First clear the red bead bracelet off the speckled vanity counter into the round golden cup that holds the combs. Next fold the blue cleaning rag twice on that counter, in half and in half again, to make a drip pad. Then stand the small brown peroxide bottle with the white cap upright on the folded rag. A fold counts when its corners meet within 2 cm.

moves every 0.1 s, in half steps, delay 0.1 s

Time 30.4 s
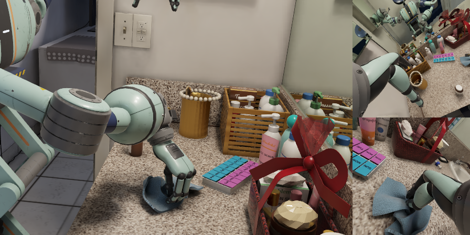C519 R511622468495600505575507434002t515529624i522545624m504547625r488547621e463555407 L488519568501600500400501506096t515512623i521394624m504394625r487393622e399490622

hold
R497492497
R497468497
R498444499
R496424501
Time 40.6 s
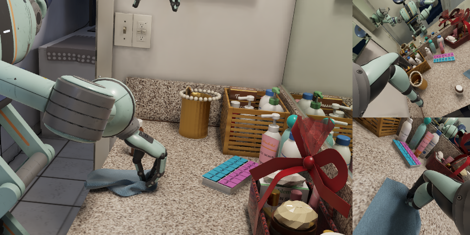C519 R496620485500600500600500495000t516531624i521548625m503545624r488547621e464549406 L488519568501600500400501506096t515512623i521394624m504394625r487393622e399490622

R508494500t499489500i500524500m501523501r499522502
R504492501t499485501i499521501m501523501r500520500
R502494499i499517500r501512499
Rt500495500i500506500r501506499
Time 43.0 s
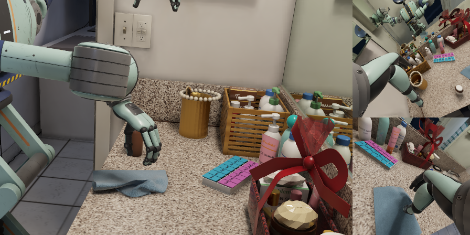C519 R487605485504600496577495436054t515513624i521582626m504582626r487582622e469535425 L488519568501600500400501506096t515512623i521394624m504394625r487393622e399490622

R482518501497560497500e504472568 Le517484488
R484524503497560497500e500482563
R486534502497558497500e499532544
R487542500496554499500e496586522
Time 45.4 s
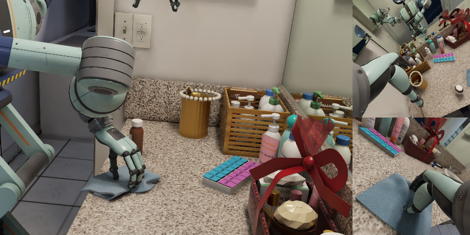C519 R478621486510599496589489455052t514513625i521581625m504581625r487582622e470535432 L488519568501600500400501506096t515512623i521394624m504394625r487393622e399490622

R463506501498448501500t498496500i500501501e499494469
R465506502498450501500e497512457
R467502502500454500500t499494500i500502501m500502500r500501500e496512453
R475492499499470498500t500490500i500504500m500506500r500504500e496502468
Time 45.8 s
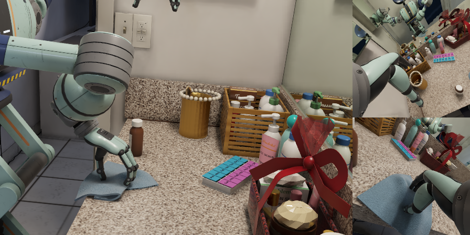C519 R470621487510599500599490493056t513511625i521583626m504583625r487583622e469535425 L488519568501600500400501506096t515512623i521394624m504394625r487393622e399490622

R485476500t500486499i500507500m500510500r500508500
R490458501t501485499i500508500m500510500r500509500
R490452501t501495500i500506500m500505500
R490456501t501502501
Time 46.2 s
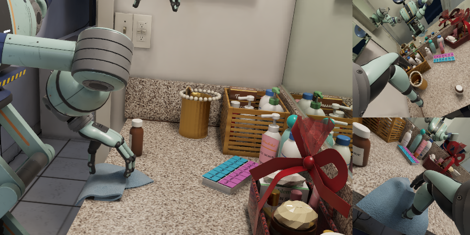C519 R469613487511599500599489495079t514498624i521591626m504593626r487592622e469530424 L488519568501600500400501506096t515512623i521394624m504394625r487393622e399490622

R492466500
Rt501503500
R496494501
hold
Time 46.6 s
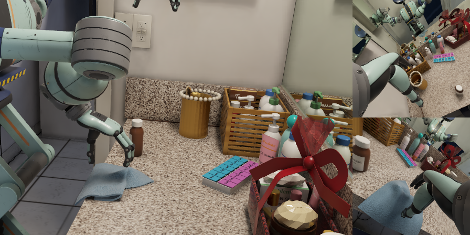C519 R468609487511599499599489495075t515502625i521592626m504593626r487593622e469527423 L488519568501600500400501506096t515512623i521394624m504394625r487393622e399490622

R498498501
R498502501t500501500m500499500r500499500
R496516499501500502500t500504500i500496500m500495500r500496500
R496532499501500504500t500508500i500493500m500492500r500492500
R496540499499500504500t500510500i500490500m500490500r500490500
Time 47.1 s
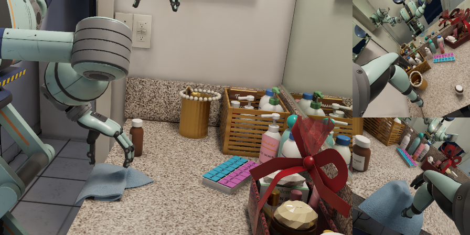C519 R468612487510599500599490495070t515504624i521589626m504589626r487590622e469530423 L488519568501600500400501506096t515512623i521394624m504394625r487393622e399490622

R496540499499500504500t500511500i500490500m500489500r500489500
R496538499t500510500i500490500m500493500r500490500
R498532501t500503500i500495500m500495500r500495500
R504518501500496500500t500502500i500496500m500496500r500497500e497516484
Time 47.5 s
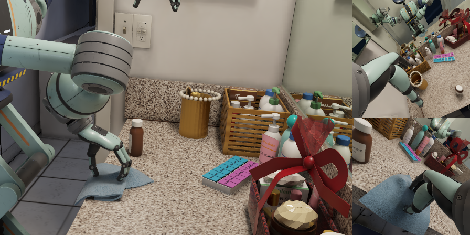C519 R468621487508600499600492495046t515517625i521577626m504578626r487577622e469536424 L488519568501600500400501506096t515512623i521394624m504394625r487393622e399490622

R510506499501492502500t500503499i500496499m500498499r500497500e495508470
R512504498501492502500t501516497i500490498m500496499r500494500e495508464
R512500498500492500500t501520496i500489498m500496499e494512466
R500480500500498494500t501509499i500498500m500502501r500502500e497500484
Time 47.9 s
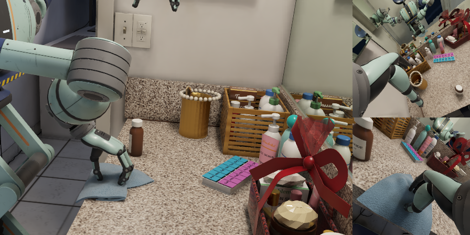C519 R471621487508600500600492500031t515524623i521570624m504571624r487572622e469537419 L488519568501600500400501506096t515512623i521394624m504394625r487393622e399490622

R484460501501506489500t499485502i500514502m500514502r500513500
R478448503500508487500t499470503i500525502m500519502r500516500
R480452502498508488500t499474501i500521500m500516500r500514500
R486470502500506492500r500510499
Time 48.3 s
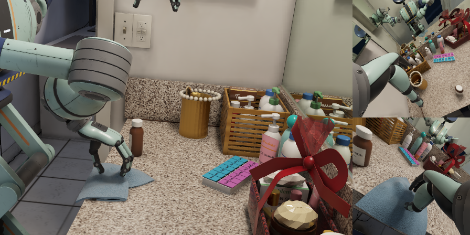C519 R468613487515599500599485497060t515511625i521586626m504586626r487584622e469535423 L488519568501600500400501506096t515512623i521394624m504394625r487393622e399489622

hold
hold
Rr500501500
Rt500504500i500498500m500498500r500497500
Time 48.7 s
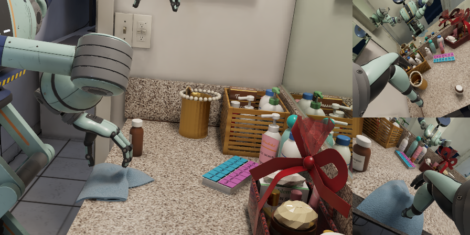C519 R468611487518598500598482495075t515502624i521592625m504592625r487592621e469535424 L489519568501600500400501506096t515512623i521394624m504394625r487393622e399489622

R496508501499500504500t500508500i500494500m500494500r500494500
R497520503501500510500t500511500i500491500m500491500r500491500
R497524503502500512500t500511500i500489500m500490500r500490500
R496522501499500511500t500511500i500489500m500490500r500489500
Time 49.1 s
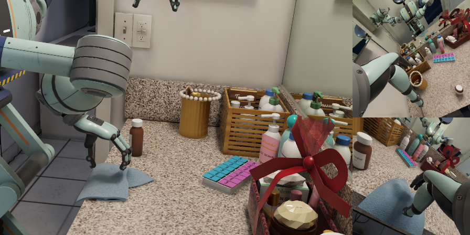C519 R467614487513599500599487495059t515511624i521585625m504584625r487584621e469536422 L488519568501600500400501506096t515512623i521394624m504394625r487393622e399489622

R494524502501500510500t500509500i500489500m500489500r500490500
R494526502500500508500t500502500i500498500m500499500r500495500
R496528501t501512498i500493499m500497499r500497500
R498528501t500499500i500498500m500498500
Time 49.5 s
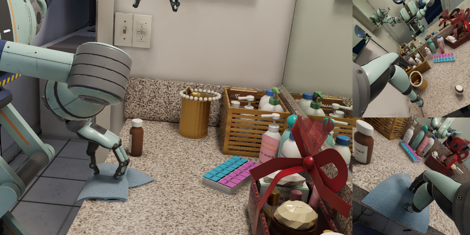C519 R467619488506600500600494495041t515520624i521575625m504576625r487574621e469539422 L488519568501600500400501506096t515512623i521394624m504394625r487393622e399489622

R506516500t500499500i500499500m500500501r500498500
R512506498t500507499i500495499m500497500r500495500
R515506500501500502500t501519496i500491498m501496500
R516506499t502520495i499490498m501496499
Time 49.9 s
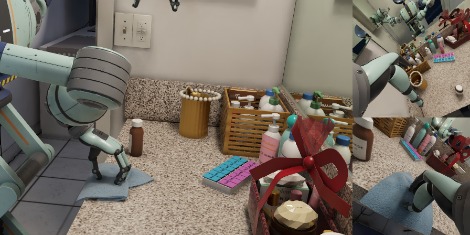C519 R469622488506600500600494495029t515525623i521569624m504571624r487570621e469540421 L488519568501600500400501506096t515512623i521394624m504394625r487393622e399489622

R510504499t501512497i499493499m500498500r500497500
R499500498500500500500t500501500i500498500m500500501
R489482499500500492500t499489504i500507502m500507503r500505502
R481462499499500484500t499474505i500520503m500518503r500517502
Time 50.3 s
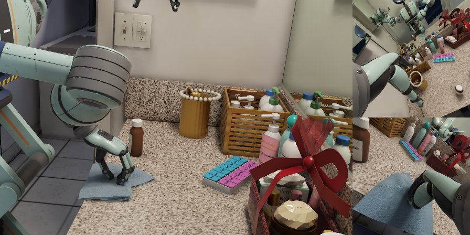C519 R471621487507600500600493495009t516539620i521562623m504566623r487566621e469539421 L488519568501600500400501506096t515512623i521394624m504394625r487393622e399490622

R480452502498500480500t499466503i500527502m500521502r500523500
R482456503499500482500t499473501i500522500m500518500
R488474502499500490500r500511499
R494490500499500496500
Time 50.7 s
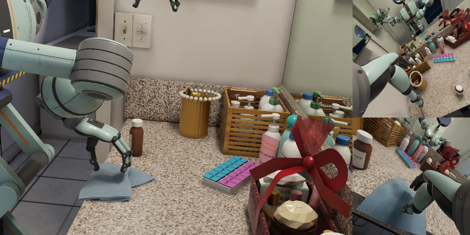C519 R468612488520598499598480495070t515505625i521590626m504589625r487589622e469536426 L488519568501600500400501506096t515512623i521394624m504394625r487393622e399489622

hold
hold
hold
hold
R485504500500500494500t501498500i500501500m500502500r500501500
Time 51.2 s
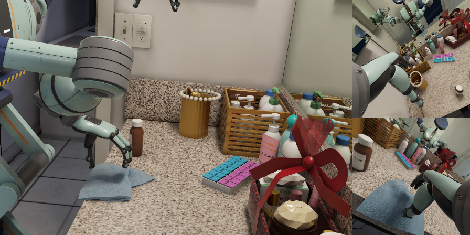C519 R468612488521598499598479495075t514502624i521592625m504591625r487592622e469536426 L488519568501600500400501506096t515512623i521394624m504394625r487393622e399489622

R473510502500500485500t501496500i500503500m500504500r500503500
R461516503497500478500
R457520503498500473500t500498500e499524567
R461526503500500479500e496498583
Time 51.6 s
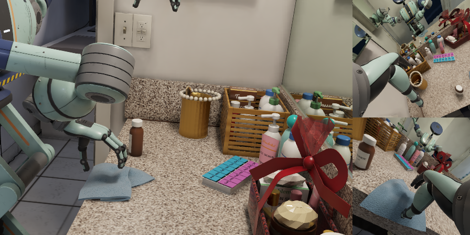C519 R462614488533594498594467495082t515498624i521595625m504595625r487595622e469543438 L488519568501600500400501506096t515512623i521394624m504394625r487393622e399490622

R473532502498500488500e493480580
R485536498498502494500e492498544
R493538498e497520503
R506530498e499518484
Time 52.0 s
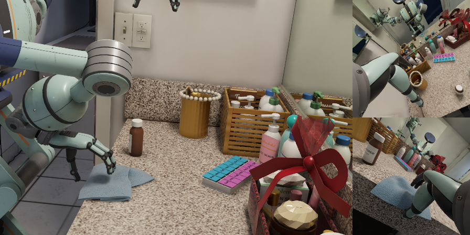C519 R458622488541591498591459495082t515498624i521595625m504595625r487595622e467545451 L488519568501600500400501506096t515512623i521394624m504394625r487393622e399490622

R516518497e505504469
R518504499499500504500e509488460
R521494500500500506500e511478453
R521486500501500510500e511470447
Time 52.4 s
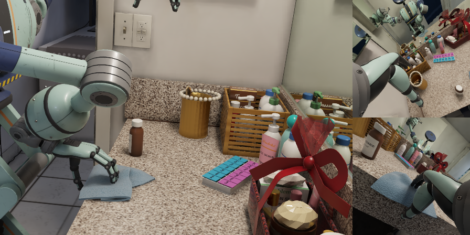C519 R462625488539592497592461495082t515498624i521595625m504595625r487595622e468545445 L488519568501600500400501506096t515512623i521394624m504394625r487393622e399490622

R516482499502500512500e511470440
R508486500501498510500
hold
hold
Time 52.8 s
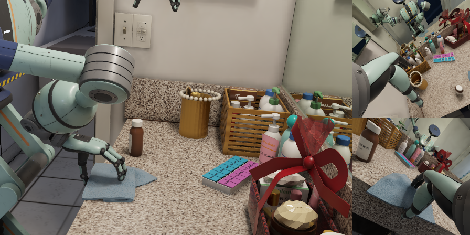C519 R465622488533595498594467496082t515498624i521595625m504595625r487595622e469542439 L488519568501600500400501506096t515512623i521394624m504394625r487393622e399490622

hold
hold
R496500501t500502500i500498500m500498500r500499500e499506484
R494498502t500504500r500496500e500508479
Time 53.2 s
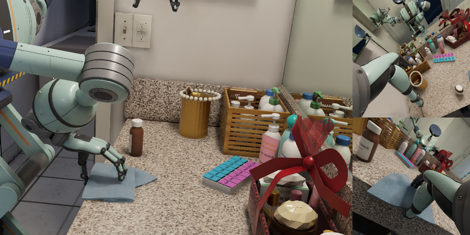C519 R465622488533595498594467496081t515498624i521594625m504595625r487595622e469543438 L488519568501600500400501506096t515512623i521394624m504394625r487393622e399490622

R494498500t500512501i500493501m500496500r500494500e501504481
R492498500t500520500i500489501m500494500r500494500
R492498500t501520499i500488500m500493500r500495500
Rt500494499i500503499m500499500r500500499
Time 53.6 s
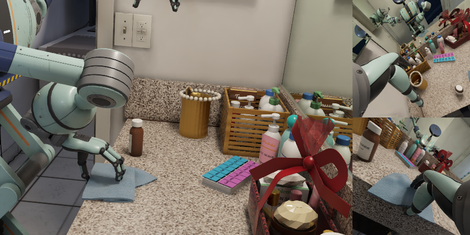C519 R464622488533595498594467496059t515514625i521585626m504590625r487589622e469544437 L488519568501600500400501506096t515512623i521394624m504394625r487393622e399490622

R494498502t500490499i500504499m500498500r500498500
R494498502i501500500m500495500r500495500
R492498500501500502500t500497500i500495500m500495500
Ri500495500m500495500r500495500
